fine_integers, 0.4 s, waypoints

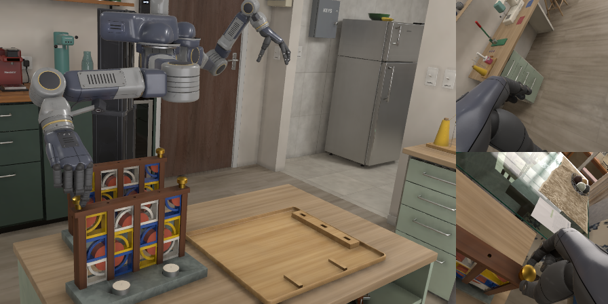R 48 -728 230, 1 0 -100, 71 -71 1, 10, tips 14 29 125, 16 65 125, 7 44 75, -9 40 68, -20 39 61. L 430 382 445, 0 0 -100, -100 0 0, 96, tips 15 12 123, 21 -106 124, 4 -106 125, -13 -107 122, -28 -104 102. Base. Camera 402 -1561 604, -6 96 -28, 99 9 7
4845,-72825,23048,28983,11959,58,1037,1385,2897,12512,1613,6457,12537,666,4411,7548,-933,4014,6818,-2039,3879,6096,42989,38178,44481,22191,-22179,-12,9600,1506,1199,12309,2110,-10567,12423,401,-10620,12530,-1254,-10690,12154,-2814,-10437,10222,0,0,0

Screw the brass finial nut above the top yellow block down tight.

4869,-72786,23056,28990,11953,53,1743,1337,2458,12460,1687,7035,12554,665,4420,7498,-936,4018,6834,-2101,3885,6022,42988,38208,44471,22186,-22173,-3,9600,1501,1198,12309,2112,-10566,12423,401,-10620,12530,-1257,-10690,12154,-2817,-10436,10223,5,1,1
